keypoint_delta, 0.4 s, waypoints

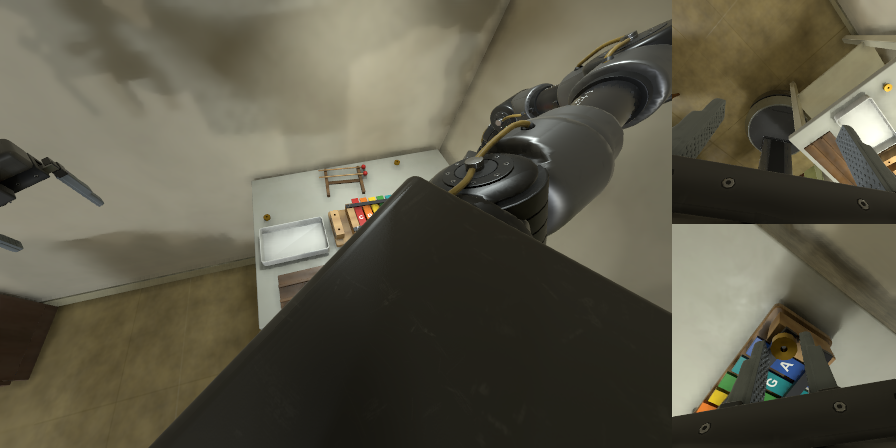R 471 604 553, 0 100 0, 88 0 -48, 31. L -473 313 209, 0 100 0, 66 0 75, 110. Base. Head -49 57. Camera 687, 0 84 54, 100 0 0

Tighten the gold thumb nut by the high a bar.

R500500501502500492498500506 L500500501 B500500500 E501500
